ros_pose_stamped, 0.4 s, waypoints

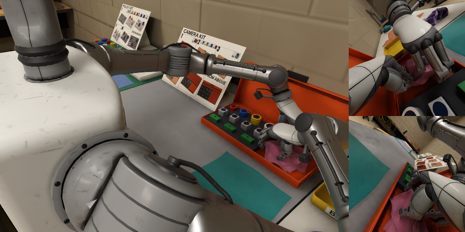R 639 -48 31, 16 22 -96, -7 98 21, 46, tips 14 20 134, 25 83 135, 7 83 135, -11 44 71. L 725 -39 34, 0 0 -100, -6 100 0, 0, tips 18 -48 133, 29 -59 137, 5 -38 127, -11 -47 60. Base. Camera 32 -382 585, 45 70 -56, 84 -54 0
right_pose: {position: {x: 0.6390, y: -0.0484, z: 0.0310}, orientation: {x: -0.025, y: 0.991, z: 0.107, w: 0.081}}
right_gripper: {position: 0.0460}
right_thumb: {thumb_x: 0.0136, thumb_y: 0.0204, thumb_z: 0.1340}
right_index: {index_x: 0.0252, index_y: 0.0826, index_z: 0.1351}
right_middle: {middle_x: 0.0070, middle_y: 0.0827, middle_z: 0.1351}
right_ring: {ring_x: -0.0106, ring_y: 0.0437, ring_z: 0.0711}
left_pose: {position: {x: 0.7251, y: -0.0392, z: 0.0338}, orientation: {x: -0.032, y: 0.999, z: 0.001, w: 0.002}}
left_gripper: {position: 0.0000}
left_thumb: {thumb_x: 0.0183, thumb_y: -0.0484, thumb_z: 0.1330}
left_index: {index_x: 0.0287, index_y: -0.0586, index_z: 0.1370}
left_middle: {middle_x: 0.0049, middle_y: -0.0385, middle_z: 0.1272}
left_ring: {ring_x: -0.0107, ring_y: -0.0469, ring_z: 0.0602}
base: {forward: 0.0000, left: 0.0000, turn_left: 0.000}

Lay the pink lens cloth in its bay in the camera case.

right_pose: {position: {x: 0.6490, y: -0.0569, z: 0.0322}, orientation: {x: -0.025, y: 0.991, z: 0.108, w: 0.081}}
right_gripper: {position: 0.0691}
right_thumb: {thumb_x: 0.0115, thumb_y: 0.0062, thumb_z: 0.1338}
right_index: {index_x: 0.0252, index_y: 0.0905, index_z: 0.1351}
right_middle: {middle_x: 0.0070, middle_y: 0.0906, middle_z: 0.1351}
right_ring: {ring_x: -0.0106, ring_y: 0.0437, ring_z: 0.0707}
left_pose: {position: {x: 0.7253, y: -0.0390, z: 0.0335}, orientation: {x: -0.032, y: 0.999, z: 0.002, w: 0.002}}
left_gripper: {position: 0.0005}
left_thumb: {thumb_x: 0.0221, thumb_y: -0.0825, thumb_z: 0.1132}
left_index: {index_x: 0.0187, index_y: -0.0324, index_z: 0.1251}
left_middle: {middle_x: 0.0048, middle_y: -0.0359, middle_z: 0.1251}
base: {forward: 0.0000, left: -0.0002, turn_left: 0.000}
